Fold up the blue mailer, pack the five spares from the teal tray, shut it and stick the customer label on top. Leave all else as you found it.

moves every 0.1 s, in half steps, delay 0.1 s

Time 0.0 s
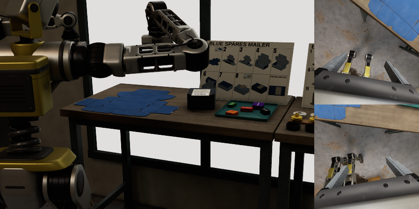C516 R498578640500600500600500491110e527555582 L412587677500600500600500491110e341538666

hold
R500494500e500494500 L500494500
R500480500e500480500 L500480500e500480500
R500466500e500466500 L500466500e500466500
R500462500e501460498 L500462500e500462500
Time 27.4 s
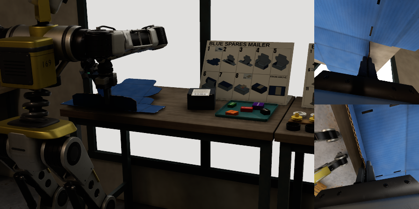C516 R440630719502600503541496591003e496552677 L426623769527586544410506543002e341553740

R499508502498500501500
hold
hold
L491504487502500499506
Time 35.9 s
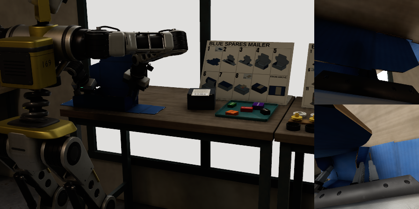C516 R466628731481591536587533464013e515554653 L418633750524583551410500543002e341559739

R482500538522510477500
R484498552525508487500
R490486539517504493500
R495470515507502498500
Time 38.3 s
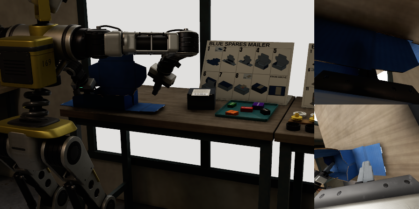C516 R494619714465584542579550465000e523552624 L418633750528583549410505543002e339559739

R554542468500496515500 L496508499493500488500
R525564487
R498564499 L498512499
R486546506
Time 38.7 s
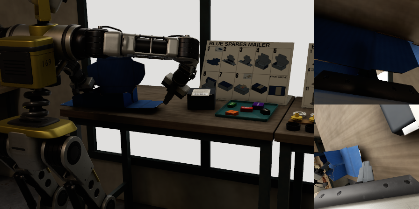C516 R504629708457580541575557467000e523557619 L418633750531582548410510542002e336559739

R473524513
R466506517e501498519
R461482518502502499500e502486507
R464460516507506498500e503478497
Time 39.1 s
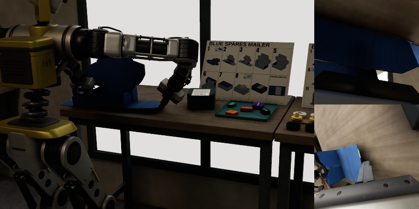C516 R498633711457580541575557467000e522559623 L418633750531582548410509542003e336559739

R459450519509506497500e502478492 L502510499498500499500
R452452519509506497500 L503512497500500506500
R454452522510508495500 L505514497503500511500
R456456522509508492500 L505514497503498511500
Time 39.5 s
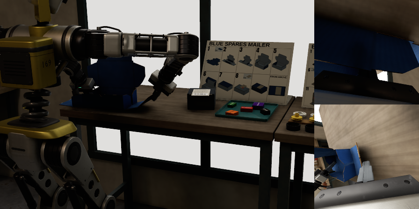C516 R490623715462579549575557467000e523554622 L417633751528583549410505543002e337559739

R456462522505506483500 L505514497502498509500
R452470521500506473500
R445478523497506468500
R445482523497506468500
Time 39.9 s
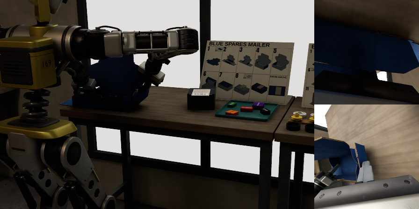C516 R481615718477582552581546464000e523550626 L418633751523583551409500542002e341559739

R451482525500504466500
R453486525500504466500
R450494527503504470500e468486593
R448500526506504475500
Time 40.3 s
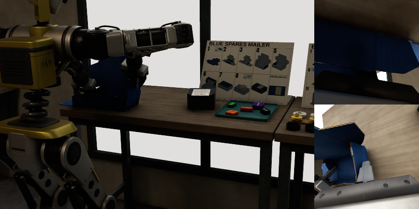C516 R470611723499585552589525461000e519547642 L418633751523583551409500542002e341559739

R466504517507502485500
R490506505506502494500
R502502501505500497500
hold
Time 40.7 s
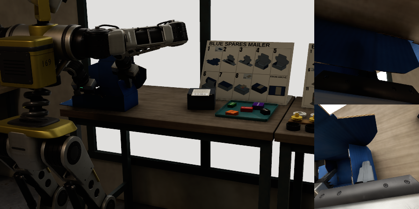C516 R464612726509582557590517460000e515546654 L418633751523583551409500542002e341559739

hold
R500504500499500502540
R499504502499500502540
R499502502500500500540
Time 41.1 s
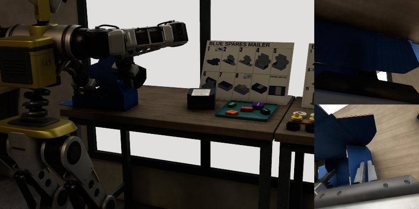C516 R465612726509582557590518460024e515547653 L418633751523583551409500542002e341559739

R499500504500500500514
R499500502
hold
R499506504502500499500
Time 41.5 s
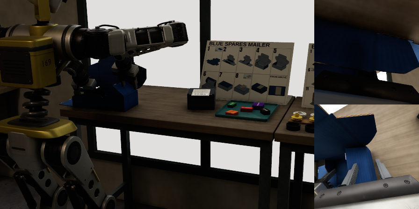C516 R464612726509582557590518460051e515547653 L418633751523583551409500542002e341559739

R501522511507502496500
R504536514511502493500
R506546514503502489500
R509548513496502484500
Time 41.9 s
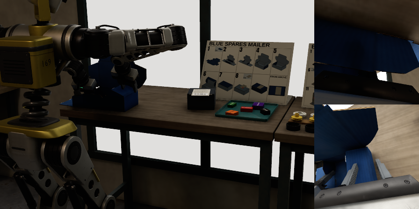C516 R464617728512578561590517460052e514550655 L418633751523583551409500542002e341559739

R510546516493502481500e478512537
R510556514489500482500e473512540
R515574519486502483500
R515576526490502486500
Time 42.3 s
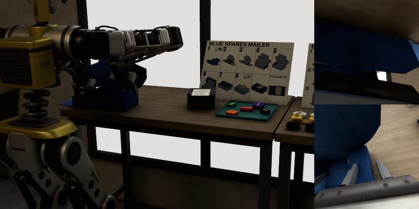C516 R465624730521579558592505460052e511552660 L418633751523583552409500541002e342559739

R511536512
R510520503
R506512502
hold
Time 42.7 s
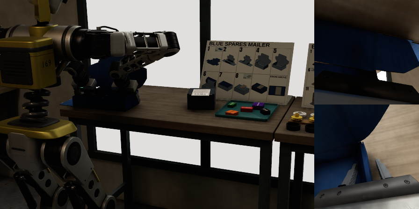C516 R467631732525579556592500460052e507557665 L418633751523583551409500541002e341559739

R502502501
hold
R502502501500500500460
R504502501500502500460
R506502502500502500462
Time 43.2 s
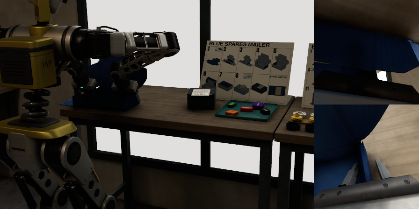C516 R467632732524579557592500460038e507557665 L418633751523583551409500542002e341559739

R510502501499502498500
R506508502
R506520502
R504534501
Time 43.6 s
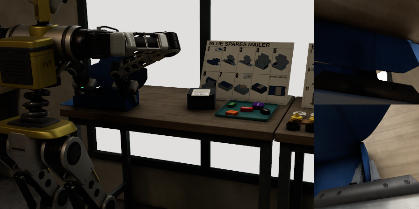C516 R467631732523579557592502460016e508557664 L418633750523583551409500542002e342559739

R501546502
R495552503e485522514 L498514499
R495548503 L498514499
R496538501
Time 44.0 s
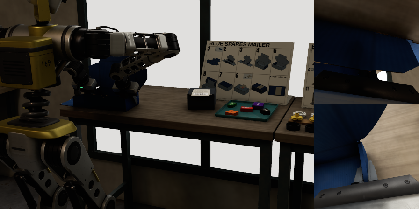C516 R468633732525578557592500460010e507558664 L418633750523583551409500542002e342559739

R496520501
R496508501
R498506499 L498514499
hold
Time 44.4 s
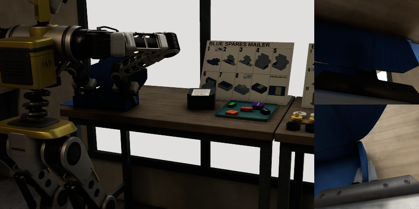C516 R468633732525578557592500460009e507558664 L418633750523583551409500542002e341559739

hold
L498514499498500501540
L498514499498500501540
L498514501500500500531
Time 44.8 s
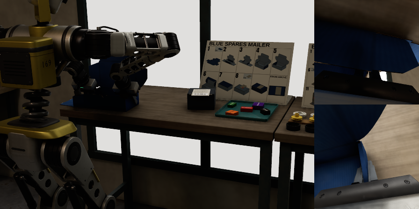C516 R468633732525578557592500460009e507558664 L418634750523583550409500542029e341559739

hold
L501506502
L509488505504500499500
L522472504507498498500
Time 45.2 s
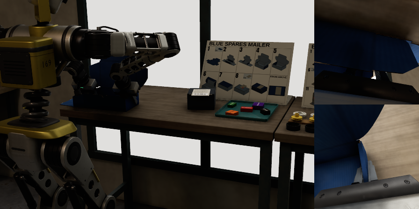C516 R468633732525579557592500460009e507558664 L418633750523583550409500542042e341559739

L530468499507498498500
L533476493505498497500
L539488489
L543498488
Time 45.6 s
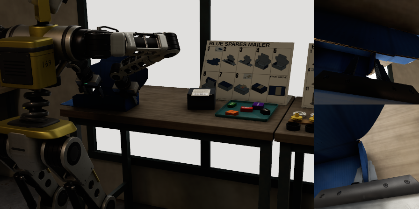C516 R468633732525579556591500459009e507558664 L424628750524581554408500540045e346558740

L547502496
L546502506
L543502515
L536494519
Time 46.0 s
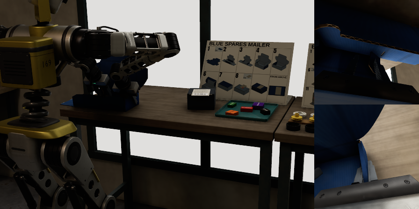C516 R468633732525579556591500459009e507558664 L434628750524581554408500540045e355559739

L521478515
L503458505
L487442494
L482444490
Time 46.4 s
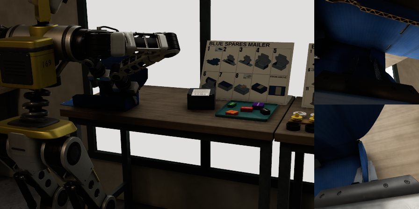C516 R468633732525579556591500459009e507558664 L437621751524581554409500540045e358557739

L487468494
hold
hold
hold
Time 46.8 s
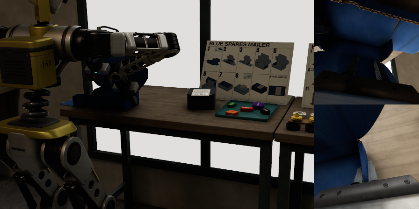C516 R468633732525579556591500459009e507558664 L435615750524581554409500540045e355552740

hold
hold
L501502502
hold
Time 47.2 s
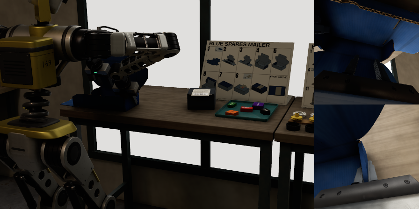C516 R468633732525579556591500459009e507558664 L435615750524581554409500540045e355552740

L500502500
hold
hold
L467502479484502504460e470486503
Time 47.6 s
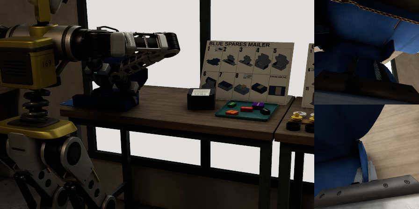C516 R468633732525579556591500459009e507558664 L435616750524581554409500540045e355553740

L433504459469502505460
L417502450463502505467
L418502448460502507500
L418502448460504507500
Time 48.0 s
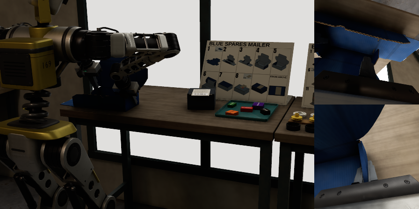C516 R468633732525579556591500459009e507558664 L422616742522591536409506541000e344550740

L419502450462504507500
L420512455465502506500
L424524460469502505500
L437548475480502504500
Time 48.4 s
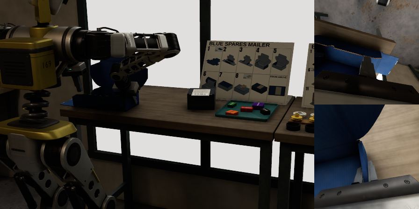C516 R468633732525579556591500459009e507558664 L405618732518598510409513541000e326551737

L454562494
L479548527504498499500
L506520556514496494500e496500499
L531504562519496491500
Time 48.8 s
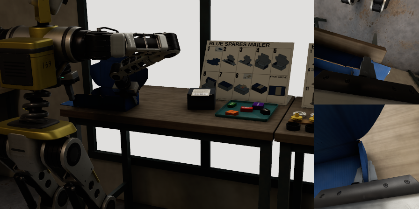C516 R468633732525579556591500459009e507558664 L397628734518598507409514540000e318555734

L551500553522498490500
L565500532519498491500
L572502511
L571502488496500501500
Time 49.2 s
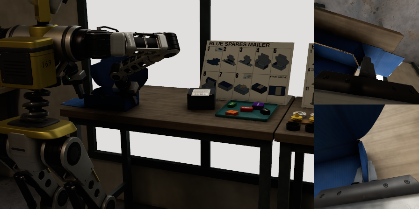C516 R468633732525579556591500459009e507558664 L408628743524595521410514540000e324556736

L562502469483502507500
L548500452473504513500
L529496444469506514500
L512480462479504508500
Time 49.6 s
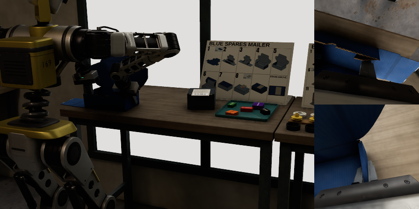C516 R468633732525579556591500459009e507558664 L420628735518598507409513540000e339557739

L502464486
L496452507505498497500
L492450519512498495500
L492464519511498497500
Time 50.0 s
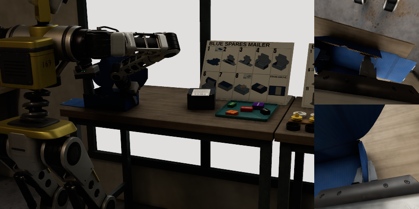C516 R468633732525579556591500459009e507558664 L420620733517599504409514540000e341554740

L499482510505500497500
L501494504
hold
hold
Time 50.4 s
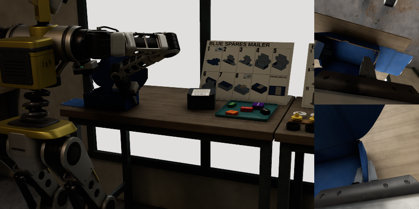C516 R468633732525579556591500459009e507558664 L419616735518598507410514541000e339552740

hold
hold
hold
L472500525502496486500e442498491
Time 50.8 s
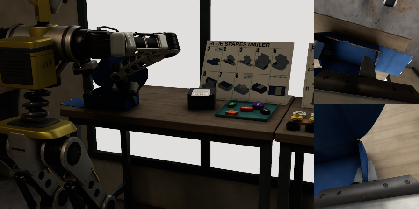C516 R468633732525579556591500459009e507558664 L419616735518598507410514541000e339552740

L443500552505494470500
L425498563507494464500
L426500559504494466500
L426504557498496472500
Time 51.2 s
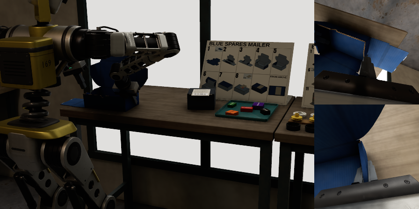C516 R468633732525579556591500459009e507558664 L408616745537592512413530538000e320553735

L424512558492500477500
R498504499502500507500 L423516554487504479500
R500502500505500512500 L422520550484504483500
R500502500507500517500 L425522548484504485500
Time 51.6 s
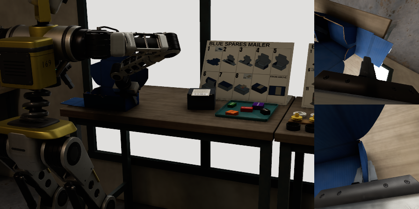C516 R468633732523579557591503459009e508558664 L391618756552585505419547535000e301555724

R500502500506500516500 L430530546486506485500
R500502500503500509500 L453550532491504489500
L481568515e510514507
L504562499e517512513
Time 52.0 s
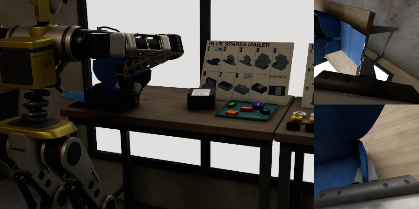C516 R468633732517578560591511460009e511559659 L379627764560580497425558532000e296558719

L517540493e515514511
L527518485e510508507
L536500484
L536476484502498501500
